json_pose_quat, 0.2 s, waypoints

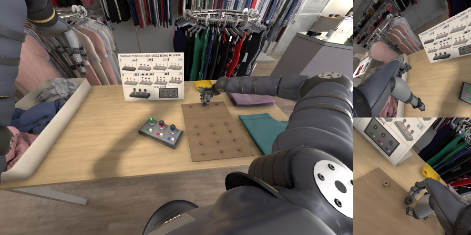R 556 -481 38, 0 0 -100, 97 -25 0, 34, tips 15 22 125, 23 71 126, 6 71 125, -10 41 66, -21 40 59. L 609 47 378, 0 0 -100, -100 0 0, 96, tips 15 12 123, 21 -106 124, 4 -106 125, -13 -107 122, -28 -104 102. Base. Camera 120 -38 543, 59 -32 -74, -47 -88 0
{"right": {"position": [0.556, -0.481, 0.038], "rotation": [0.001, 0.791, 0.611, -0.002], "gripper": 0.034, "thumb": [0.015, 0.022, 0.125], "index": [0.023, 0.071, 0.126], "middle": [0.006, 0.071, 0.125], "ring": [-0.010, 0.041, 0.066], "little": [-0.021, 0.040, 0.059]}, "left": {"position": [0.609, 0.047, 0.378], "rotation": [0.000, 0.707, -0.707, -0.001], "gripper": 0.096, "thumb": [0.015, 0.012, 0.123], "index": [0.021, -0.106, 0.124], "middle": [0.004, -0.106, 0.125], "ring": [-0.013, -0.107, 0.122], "little": [-0.028, -0.104, 0.102]}, "base": [0.000, 0.000, 0.000]}

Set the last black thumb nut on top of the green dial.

{"right": {"position": [0.557, -0.481, 0.031], "thumb": [0.015, 0.023, 0.125], "ring": [-0.010, 0.041, 0.065]}}
